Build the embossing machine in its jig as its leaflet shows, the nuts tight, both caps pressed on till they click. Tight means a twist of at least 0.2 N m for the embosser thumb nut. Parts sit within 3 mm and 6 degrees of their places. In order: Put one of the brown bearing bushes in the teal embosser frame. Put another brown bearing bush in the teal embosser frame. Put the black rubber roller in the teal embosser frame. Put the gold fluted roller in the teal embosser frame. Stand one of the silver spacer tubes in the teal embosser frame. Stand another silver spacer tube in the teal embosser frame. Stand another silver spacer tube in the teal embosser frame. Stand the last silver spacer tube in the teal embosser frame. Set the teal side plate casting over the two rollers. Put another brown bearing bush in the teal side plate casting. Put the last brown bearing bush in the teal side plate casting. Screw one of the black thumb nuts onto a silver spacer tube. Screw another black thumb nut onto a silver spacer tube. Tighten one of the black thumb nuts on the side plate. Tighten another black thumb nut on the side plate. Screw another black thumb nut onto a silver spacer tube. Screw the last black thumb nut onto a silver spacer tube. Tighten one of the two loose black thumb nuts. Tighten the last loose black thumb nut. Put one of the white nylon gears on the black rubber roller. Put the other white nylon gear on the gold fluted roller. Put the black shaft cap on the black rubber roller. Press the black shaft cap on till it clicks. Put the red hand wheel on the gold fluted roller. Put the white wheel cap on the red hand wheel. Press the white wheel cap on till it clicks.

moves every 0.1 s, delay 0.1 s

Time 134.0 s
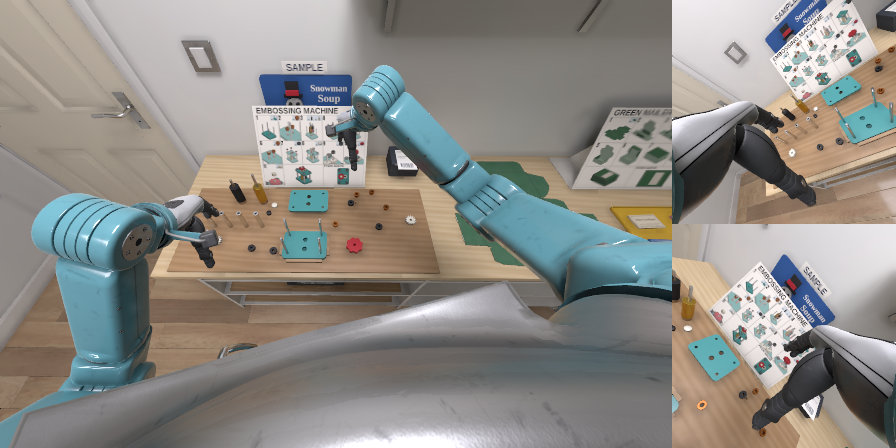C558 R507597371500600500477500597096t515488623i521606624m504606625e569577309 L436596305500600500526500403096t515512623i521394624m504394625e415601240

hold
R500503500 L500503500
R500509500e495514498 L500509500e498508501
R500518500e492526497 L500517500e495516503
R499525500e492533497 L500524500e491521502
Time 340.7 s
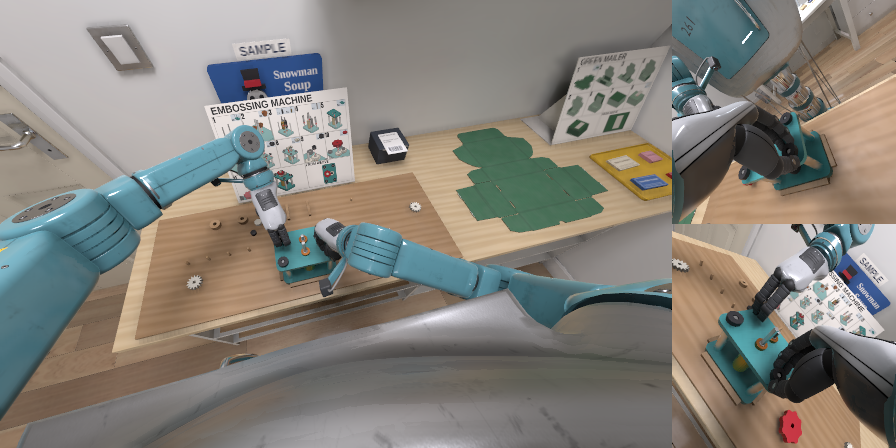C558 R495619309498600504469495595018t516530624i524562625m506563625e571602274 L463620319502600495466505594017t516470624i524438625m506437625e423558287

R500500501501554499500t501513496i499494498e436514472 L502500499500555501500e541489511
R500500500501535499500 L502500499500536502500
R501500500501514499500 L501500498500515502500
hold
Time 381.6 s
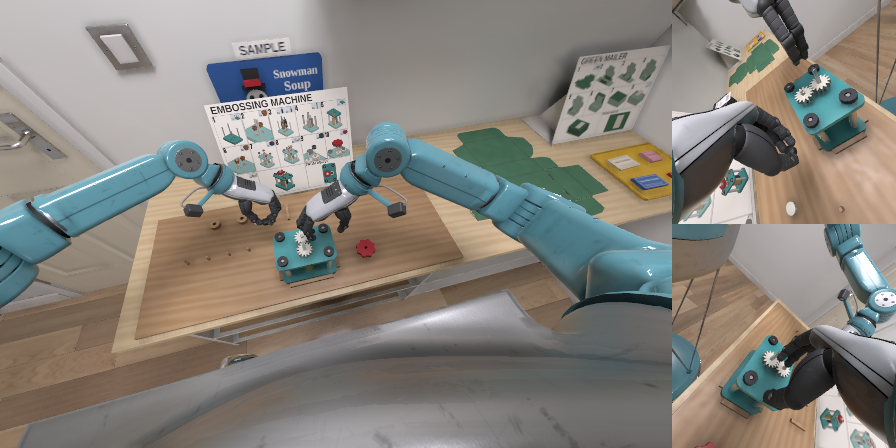C558 R500607316498600500401499483049t515515624i524579625m507579625e592575300 L459615327496599486406491467010t515466624i524441625m506441625e395555274

R547543516500506499500 L552484480495501501500
R537550513500505499500 L537498485497501501500t500495499m500503499
R526552509500503499500 L520508492498501500500t501494499
R514544504500502499500 L507510497t501493498
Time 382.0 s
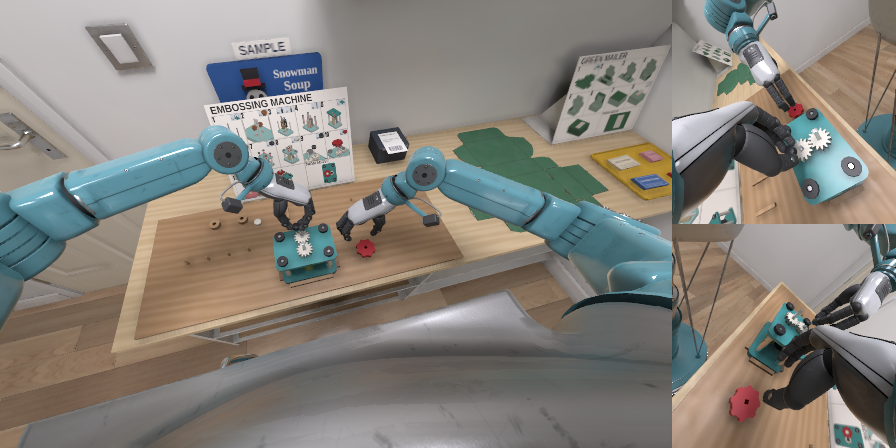C558 R518625322499600500400499490049t515515624i524579625m507579625e603576290 L477610319493598481406487470011t515467624i524441625m506440625e402554280

R505532502
R501517500 Lt500494498
R500506500 L500500500
hold
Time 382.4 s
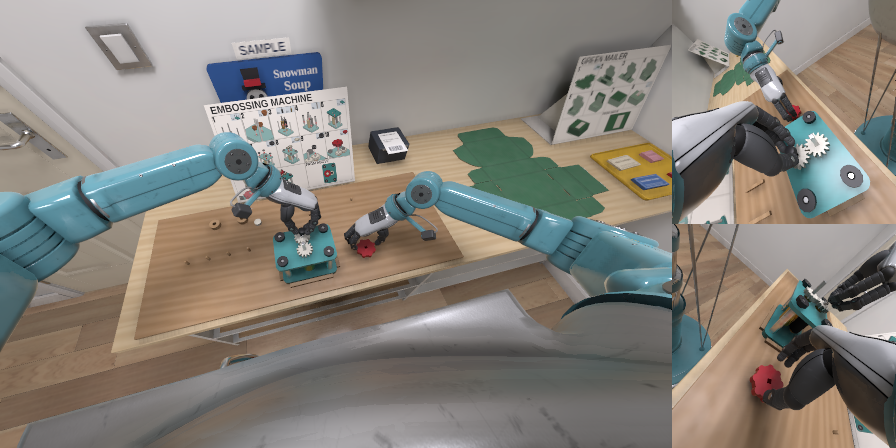C558 R520636322500600500400500492049t515515624i524579625m507579625e602578288 L478612319494598480405488470011t515466624i524441625m507440625e402555280

Lt501493498
Lm500504498
hold
hold
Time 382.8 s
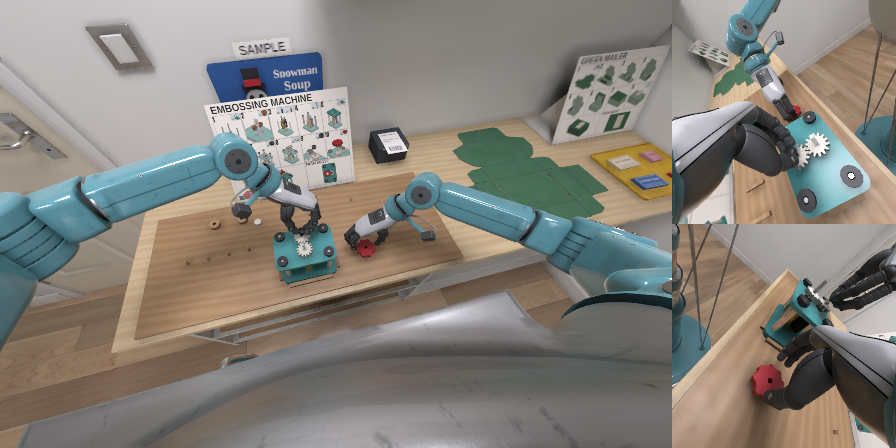C558 R520636322500600500400500492049t515515624i524579625m507579625e602578288 L478612319494598480405488470011t516466624i524441625m507441625e402555280

L500501500i500504499
L500504499t500492498
L500505499
L500505500
